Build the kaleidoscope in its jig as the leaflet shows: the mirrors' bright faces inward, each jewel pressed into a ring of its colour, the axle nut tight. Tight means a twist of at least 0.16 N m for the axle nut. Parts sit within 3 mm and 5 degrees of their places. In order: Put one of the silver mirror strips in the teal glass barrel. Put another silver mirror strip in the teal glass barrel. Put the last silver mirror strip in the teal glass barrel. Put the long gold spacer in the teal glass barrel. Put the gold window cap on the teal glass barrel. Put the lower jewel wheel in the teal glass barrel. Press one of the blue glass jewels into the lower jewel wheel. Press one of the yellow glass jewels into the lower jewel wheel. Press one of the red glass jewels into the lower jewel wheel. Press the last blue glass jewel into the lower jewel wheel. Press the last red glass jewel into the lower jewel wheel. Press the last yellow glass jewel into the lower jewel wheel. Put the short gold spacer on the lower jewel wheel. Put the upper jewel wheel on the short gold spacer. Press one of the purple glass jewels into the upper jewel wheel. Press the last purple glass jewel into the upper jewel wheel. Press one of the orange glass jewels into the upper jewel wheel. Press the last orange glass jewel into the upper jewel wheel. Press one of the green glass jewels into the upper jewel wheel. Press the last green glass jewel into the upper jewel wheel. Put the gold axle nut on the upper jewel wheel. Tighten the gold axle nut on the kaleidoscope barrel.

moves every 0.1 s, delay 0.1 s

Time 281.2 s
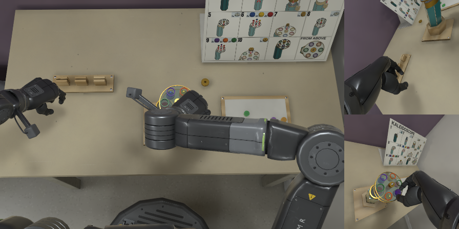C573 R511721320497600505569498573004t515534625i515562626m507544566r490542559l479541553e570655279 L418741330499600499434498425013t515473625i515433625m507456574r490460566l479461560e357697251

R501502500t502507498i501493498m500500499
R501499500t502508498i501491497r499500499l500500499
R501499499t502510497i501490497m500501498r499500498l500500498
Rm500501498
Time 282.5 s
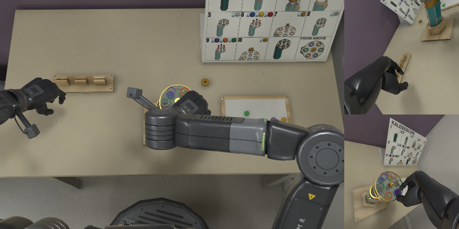C573 R512721320497600505569498573004t515534625i516562625m507544565r490542557l478541552e570655279 L418741330499600499434498425013t515473625i515433625m507456574r490460566l479461560e357697251

R500503499t501509498i501491498m500500499r500501499l500500499
Rt501510497i501490497
Rt501511497i502488497m500501498
Rt501512496i502487496l500501499
Rr500500499
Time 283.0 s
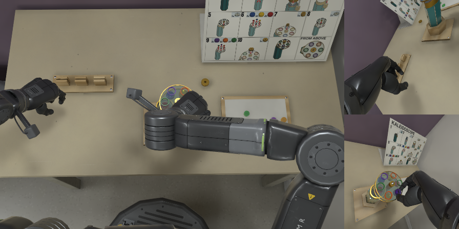C573 R511721320497600506569498573003t515535624i515562625m507545563r490543557l478541552e570655279 L418741330499600499434499425013t515473625i515433625m507456574r490460566l479461560e357697251

hold
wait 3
R501500500t501508498i501491498
Rt500502499i500497499
R501500500t500499500i500501500
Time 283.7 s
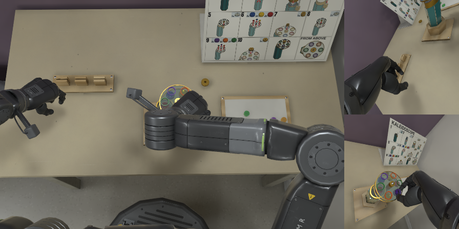C573 R511721320498600505569498573004t515535624i515562625m507545563r490543556l478542551e570655279 L418741330499600499434498425013t515473625i515433625m507456574r490460566l479461560e357697251

R501499499t500499500i500501500
R501495499t500499500i500502500
R501491500t500498500i500502500
R501489500t500498500i500502500
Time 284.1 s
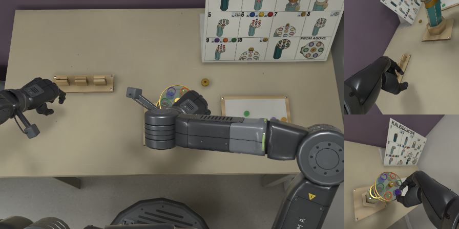C573 R511720320498600505569498573007t515533624i515564625m507545563r490543556l478542551e570655279 L418741330499600499434498425013t515473625i515433625m507456574r490460566l479461560e357697251

R501490499t500497500m500500501r500500501l500500501
R501493499t500497500i500499500m500499505r500500503l501498503
Ri500499500m500499506r500499503l501497504
Rm500499504r500498506l500499503
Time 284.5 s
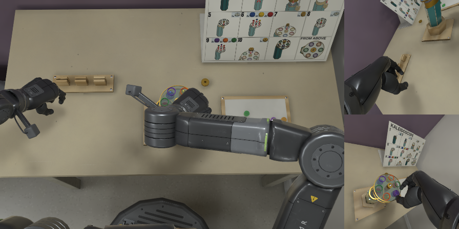C573 R511717320498600505569498573010t515530624i515565625m507544566r490543558l478541553e570653278 L418741330499600499434498425013t515473625i515433625m507456574r490460566l479461560e357697251

Rm500498504r500499504l500500502
Rt500503500i500498500m499500506r500499506l501499505
R500500501t500505500i500496500
R500500504i500495500
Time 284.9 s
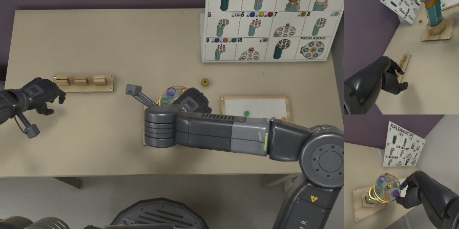C573 R511717320498600505569498573008t515530624i515564625m506543572r490541564l479539557e570653278 L418741330499600499434498425013t515473625i515433625m507456574r490460566l479461560e357697251

Rt500505500i500495500
Rt500504500i500495500
Rt500504500i500495500
Rt500504500i501495500
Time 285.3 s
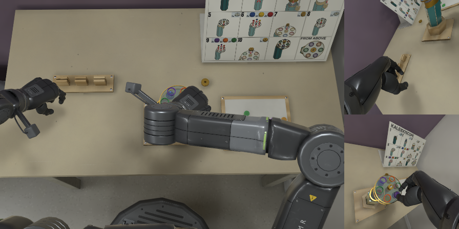C573 R511717321498600505569498573000t515536624i516558626m506544574r490540566l479539559e570654278 L418741330499600499434498425013t515473625i515433625m507456574r490460566l479461560e357697251

Rt500504500i501495500
R501500499t500505500i501495500
R501502500
R501504500t501506498i501493498l500501500
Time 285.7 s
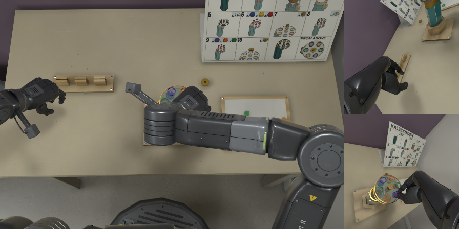C573 R511718321498600505569498573000t515540625i517553626m506544574r490540566l479539559e570654278 L418741330499600499434498425013t515473625i515433625m507456574r490460566l479461560e357697251

R501505500t501512496i502487495m500500497r500500497l500501498
R501505499t502518493i503481492
R501505499m500500497r500500497l501500497
R501506499t502512496i502489496m500500497r500500497
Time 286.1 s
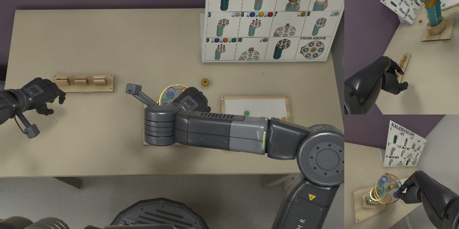C573 R511719321497600505569498573000t514542624i517551625m506544571r490541563l479539558e570655278 L418741330499600499434499425013t515473625i515433625m507456574r490460566l479461560e357697251

R501505500t501507498i500492498m500500497l500500498
Rm500500497r500501498
Rl500501499
hold
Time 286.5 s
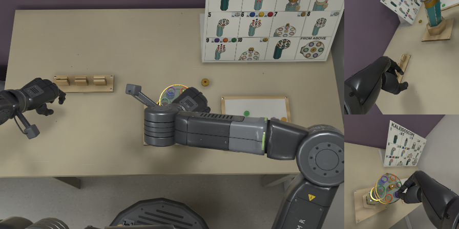C573 R511719321497600506569498573000t514542624i517551625m506544567r490541560l479540555e570655279 L418741330499600499434499425013t515473625i515433625m507456574r490460566l479461560e357697251

Rm500500501
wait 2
R502493500r500500501
R504486500t502502499i501498499m500500502r500500502l500500501
R513483501500498499500t501493500i499509501m500500504l500500502
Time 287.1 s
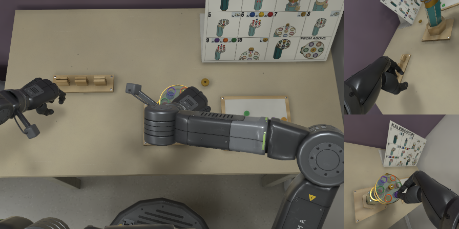C573 R511718321497600505569498573000t514541625i517551625m506544569r490541561l479540555e570654278 L418741330498600499434498425013t515473625i515433625m507456574r490460566l479461560e357697251

R524486502499497499500t501487499i498518501m500500505r500500502l500500503
R535492503498496499500t501488500i499514500m500500504r500500502l500500502
R541499504498496499500i499511499l500500502
R543505505499496499500t500496500r500500502
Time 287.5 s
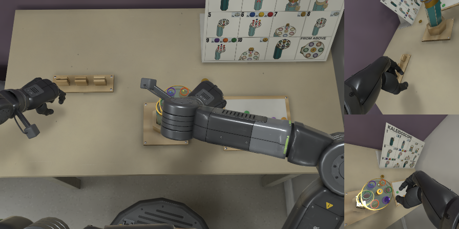C573 R522713323499600503565499576010t515529624i516563626m506544574r490541563l479540558e578653274 L418741330499600499434499425013t515473625i515433625m507456574r490460566l479461560e357697251

R541510504499496499500i499503500l500499501
R539515503499497499500
R537519503499497500500r500499501l500499501
R536522503500498500500
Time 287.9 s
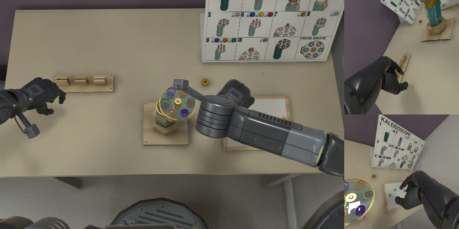C573 R539718325500600501561499579014t515527624i515567626m506544574r490541565l479539559e592658268 L419741330499600499434498425013t515473625i515433625m507456574r490460566l479461560e357697251

R536525503500498500500
R536525503
R536525504500499499500e519514486
R536525503500498499500
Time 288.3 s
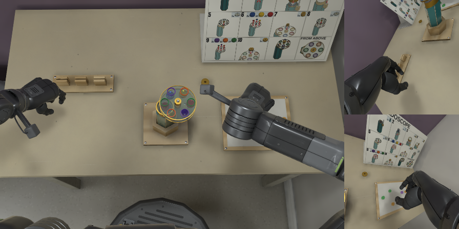C573 R553729327500600501559499580014t515526624i515567626m506544574r490540566l479539560e603665262 L419741330499600499434498425013t515473625i515433625m507456574r490460566l479461560e357697251

R535525503499498499500
R535524503
R535524503500499500500
R536525503500498500500
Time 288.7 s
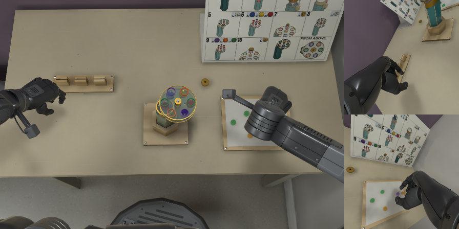C573 R568739329501600500557500582014t515526624i515567626m506544574r490540566l479539560e610672256 L418741330499600499434498425013t515473625i515433625m507456574r490460566l479461560e357697251

R535526502
R531527502500498499500
R525530502
R516530501e503512499
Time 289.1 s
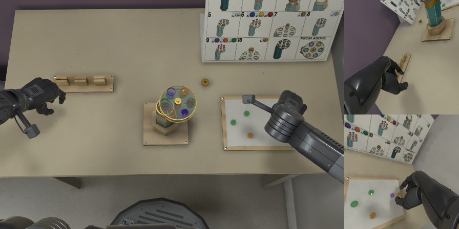C573 R581751330501600499555500584014t515526624i515567626m506544574r490540566l479539560e616679251 L419741330499600499434498425013t515473625i515433625m507456574r490460566l479461560e357697251

R507528500
R502522500
R500516500
R500509499
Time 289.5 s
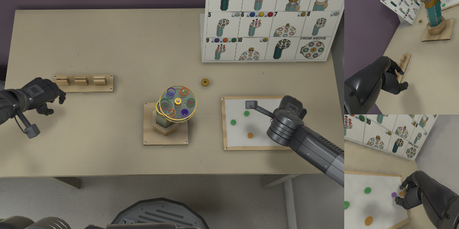C573 R584762331502600499555500584014t515526624i515567626m506544574r490540566l479539560e617684251 L419741330498600499434498425013t515473625i515433625m507456574r490460566l479461560e357698251

hold
hold
hold
R500500500
R500503500
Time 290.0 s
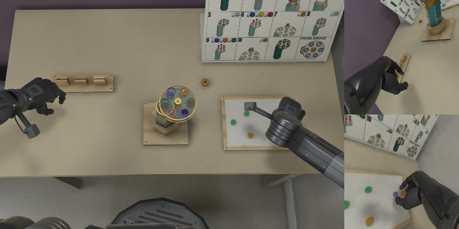C573 R584764331502600499555500584014t515526624i515567626m506544574r490540566l479539560e616685252 L419741330498600499434498425013t515473625i515433625m507456574r490460566l479461560e357698251

R500505499
R500505499
R500505499
R500505499
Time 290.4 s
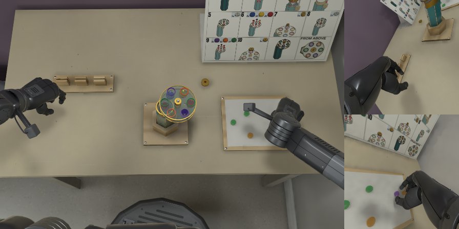C573 R584766331502600499555500584014t515526624i515567626m506544574r490540566l479539560e616686252 L419741330498600499434498425013t515473625i515433625m507456574r490460566l479461560e357698251

R501504499
R501503500
hold
R500501499
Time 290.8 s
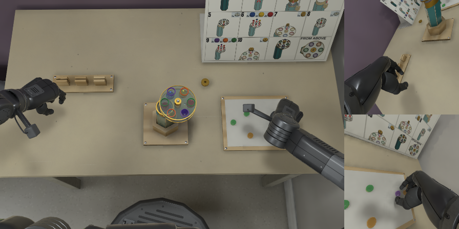C573 R584768331502600499555500584014t515526624i515567626m506544574r490540566l479539560e616687253 L419741330498600499434498425013t515473625i515433625m507456574r490460566l479461560e357698251

hold
R501501499
hold
R501501499
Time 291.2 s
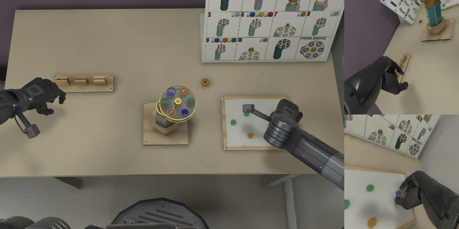C573 R584768331502600499555500584014t515526624i515567626m506544574r490540566l479539560e616687253 L419741330498600499434498425013t515473625i515433625m507456574r490460566l479461560e357698251

hold
R500501499
R500499500
hold
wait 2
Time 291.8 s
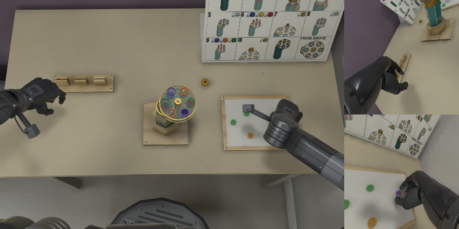C573 R584768331502600499555500584014t515526624i515567626m506544574r490540566l479539560e616687253 L419741330498600499434498425013t515473625i515433625m507456574r490460566l479461560e357698251

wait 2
Rt500505500i500494500
hold
Ri501494500
Rt500504500i501494500
Rt500502500i500497500
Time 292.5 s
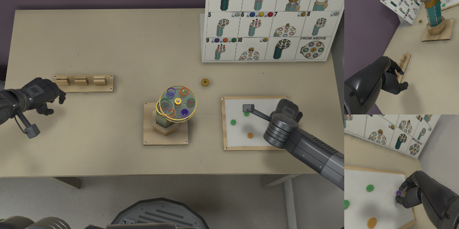C573 R584768331502600499555500584007t515531624i515562626m506544574r490540566l479539560e616687253 L419741330498600499434498425013t515473625i515433625m507456574r490460566l479461560e357698251

Rt500504499i500494498m500500499l500500499
Rt501509497i502490496m500500497r500500497l500500498
Rt501513496i502487495l501500497
Ri502489496m500500497r500500497
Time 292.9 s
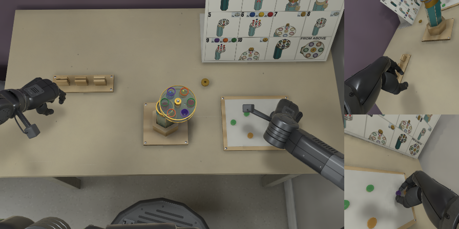C573 R584768331502600499555500584006t515531624i516559625m506544573r490540565l479539559e616687253 L419741330498600499434498425013t515473625i515433625m507456574r490460566l479461560e357698251

Rt501514496i501488496m500500497r500500497l501501497
Ri502489496m500500497
Rm500500497r500500497l500500498
Rt502513496m500500497r500500497l500500498
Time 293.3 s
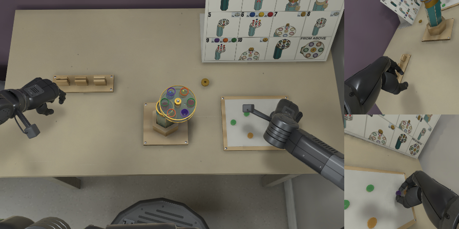C573 R584768331502600499555500584005t515532624i516558625m506544570r490540561l479540555e616687253 L418741330498600499434498425013t515473625i515433625m507456574r490460566l479461560e357698251

hold
Rm500500497r500501497l500501498
hold
Rm500500497l500501498
